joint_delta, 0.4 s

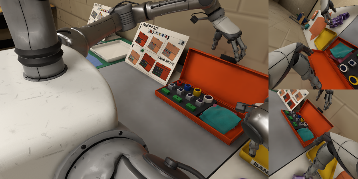R joints 45 65 -40 143 56 -78 50, 519 -180 166, 0 0 -100, 86 51 1, 104, tips 9 -10 133, 26 111 135, 7 113 136, -11 43 71. L joints 84 48 -58 84 100 -65 -40, 761 99 275, 31 2 -95, -6 100 1, 104, tips 9 10 133, 26 -113 135, 7 -113 136, -11 -43 71. Torso joints 622. Base. Camera 29 -309 585, 45 69 -56, 84 -55 0

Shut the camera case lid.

R389349677513454292456500t500500500i500501500m500500500r500500500 L506501502491480515485500t500500500i500500500m500500500r500500500 T499 B500500500
